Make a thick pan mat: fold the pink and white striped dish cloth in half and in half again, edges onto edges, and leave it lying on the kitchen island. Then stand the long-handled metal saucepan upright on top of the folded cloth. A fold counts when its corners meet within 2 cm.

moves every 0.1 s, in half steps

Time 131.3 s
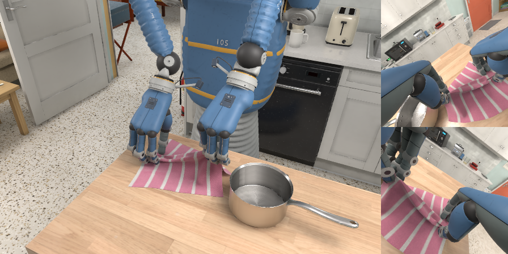C534 R472676471501600500453501412028t526547698i537600700m507602699r478602694e445526561 L519656447500600501556499583000t525437698i537416701m508419699r478419694e576499521

Rm500495500r500495500
Rt501505499i500497500m500499500r500494500
R501504508t501516495i500490497m500496498r500494500
Rt502523493i499486496m500494498
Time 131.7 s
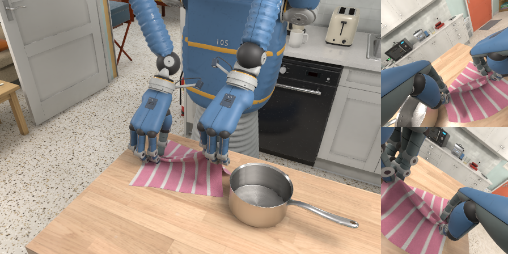C534 R472677471501600500453501412016t527555697i537595699m507599699r478596694e445526561 L519656447500600501556499583000t525437698i537416701m508419699r478419694e576499521

R501504506t501515495i500491497m500495498
R500502504t500503500i500498500m500498500r500499500
R500502504t500498502i500500501m500501501r500498500
Rt500495502i500502501
Rt500495502i500502501r500497500
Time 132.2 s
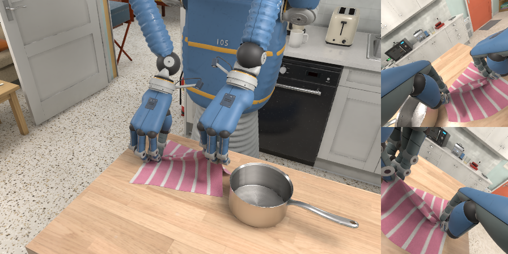C534 R472677471501600501453501412001t527564695i537588698m507594698r478592694e445526561 L519656447500600501556499583000t525437698i537416701m508419699r478419694e576498521

Rt499495502m500500501
Rt499495501i500503501
Rt499495501r500499500
Ri500503501m500501501
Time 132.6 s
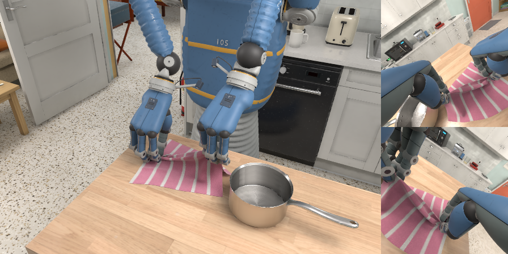C534 R472677471501600501453501412005t527560696i537589698m507594698r478590694e445526561 L519656447500600501556499583000t525437698i537416701m508419699r478419694e576499521

Rt500492502i500508502m500506501r499505500
Rt500483502i500518502m500515501r499517501
R501502506t500475502i500516501m500521501r500524500
Rt500478501i500522501m500518501
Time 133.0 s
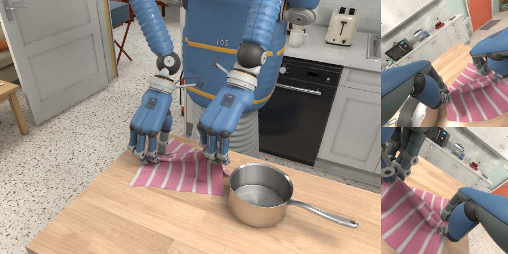C534 R472677471501600501453501412034t527545698i537602699m507608699r478606695e445526561 L519656447500600501556499583000t525437698i537416701m508419699r478419694e576499521

Rt500483500i500519500m500513500r500511499
Rt500489499i501517500m500509500
Ri501511500
Rt500496500m500504501r500501500
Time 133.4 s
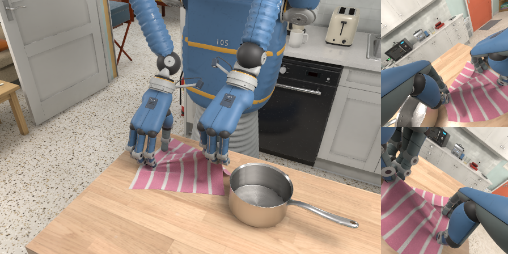C534 R472677471501600500453501412067t526528697i537621699m507620699r478617694e445526561 L519656447500600501556499583000t525437698i537416701m508419699r478419694e576499521

Rt500508500i500501501m500501501r500499500
Rt501520498i499492500m500497500
Rt502530495i499485499m500493499
Rt502528494i499484498m500492499
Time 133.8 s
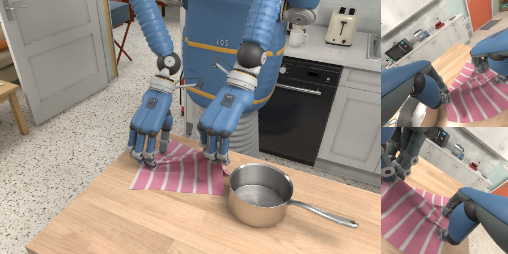C534 R472677471500600500453500412043t527547695i537615699m507617699r478616694e445526561 L519656447500600501556499583000t525437698i537416701m508419699r478419694e576499521

Rt499486503i500502501m500500501r500501500
Rt498476505i501509502
Ri501512502m500505502
Ri501509501
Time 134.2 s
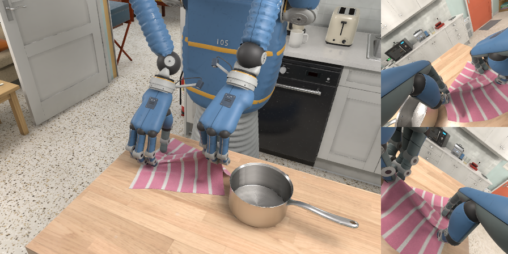C534 R472676471501600500453501412055t526535698i537615699m507616699r478617694e445526561 L519656447500600501556499583000t525437698i537416701m508419699r478419694e576498521

Rt500496500
Ri500504501
Rm500503501
hold
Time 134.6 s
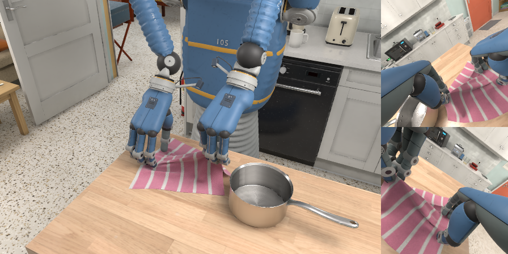C534 R472676471500600500453500412060t526532698i537619700m507617700r478617694e445526561 L519656447500600501556499583000t525437698i537416701m508419699r478419694e576499521

Rt500501500i500502501
R498504504502500500500
Ri500501500
Ri500501500m500501500
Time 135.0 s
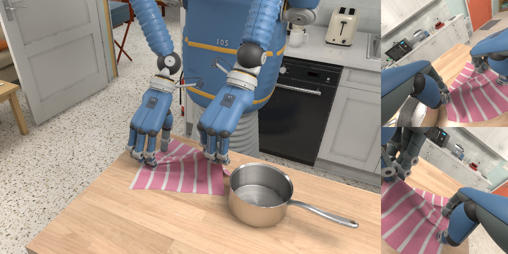C534 R472676471500600500453500412060t526532698i537618700m507618700r478617694e445526561 L519656447500600501556499583000t525437698i537416701m508419699r478419694e576499521

Ri500501500
R498498504
R499482506m499500500
R499468506i499500500
R500456504i500499500m500499500
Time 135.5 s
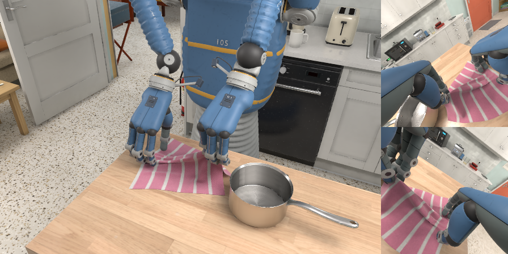C534 R472674471501600501453501412060t526532698i537619700m506618700r478617694e446525562 L519657447500600501556499583000t525437698i537416701m508419699r478419694e576499521

R500458504
Ri500498500
R500486504
hold
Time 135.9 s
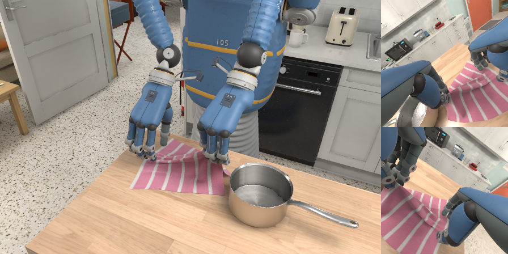C534 R472670471501600501453501412059t526532698i537617700m507617700r478617694e446521564 L519656447500600501556499583000t525437698i537416701m508419699r478419694e576498521

hold
hold
R500496502t500497500i500503500m500503500r500504500 L498492504
R502494502t500489500i500512500m500511500r500512500 L496488504
R504492502t500485500i500516500m500515500r500515500 L492482505
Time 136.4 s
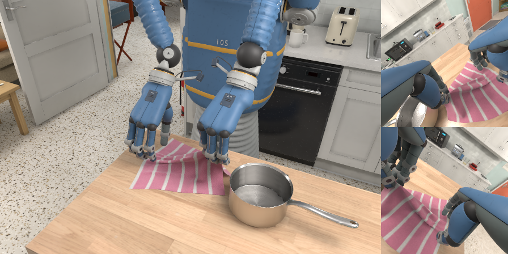C534 R472670471501600501453501412067t526529698i537621700m507622700r478622694e446521564 L519656447500600501556499583000t525437698i537416701m508419699r478419694e576498521

R504492500 L491476507
R504492500 L491474507
R504492500 L491472507
R506492499 L491474507
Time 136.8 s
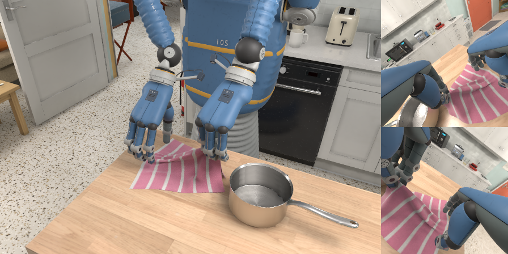C534 R473669471501600501453501412090t526517698i537633700m507633700r478633694e447521564 L517653447500600501556499583000t525437698i537416701m508419699r478419694e576496524

R506490499 L491474507
R506492499 L492478505
L494480505
hold
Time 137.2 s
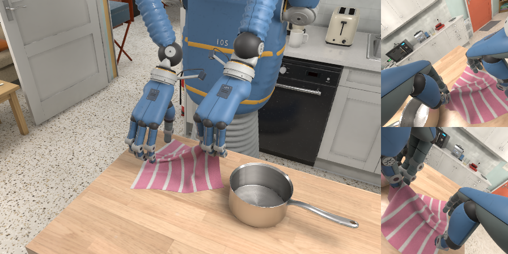C534 R474668470501600501453501412090t526517698i537633700m507633700r478633694e448520564 L516650448500600501556499583000t525437698i537416701m508419699r478419694e576495526

R500496502
hold
hold
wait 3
R512504499498508500500
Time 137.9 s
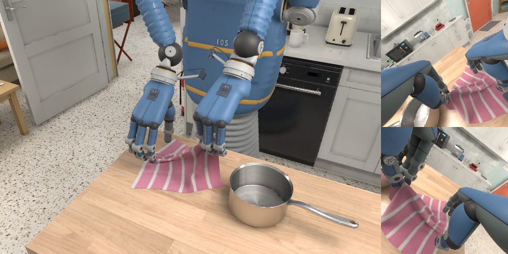C534 R474668470501600501453501412090t526517698i537633700m507633700r478633694e448520564 L516649448500600501556499583000t525437698i537416701m508419699r478419694e576494526

R521512494498512500500
R523524492498512500500
R515530494
R504530500
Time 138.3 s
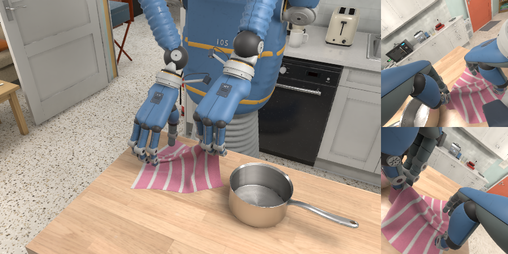C534 R477671468500600500448501415090t526517698i537633700m507633700r478633694e452523561 L516649448500600501556499583000t525437698i537416701m508419699r478419694e576494526

R500528504
R498518504500500500500
hold
L498496504
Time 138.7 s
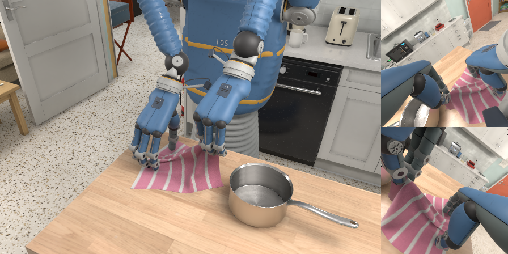C534 R477675469500600501448501415090t526517698i537633700m507633700r478633694e452525559 L516649448500600501556499583000t525437698i537416701m508419699r478419694e576494526

hold
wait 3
R498502502
R498504504
R498506504
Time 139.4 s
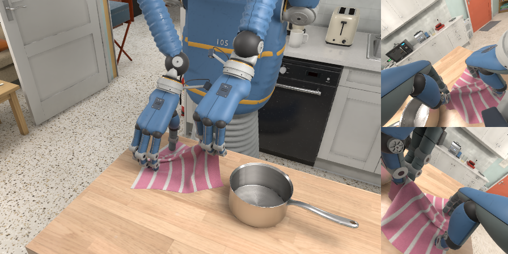C534 R477676468500600501448501415090t526517698i537633700m507633700r478633694e452526559 L516649448500600501556499583000t525437698i537416701m508419699r478419694e576494526

R500506504
R500506504
hold
R500504504
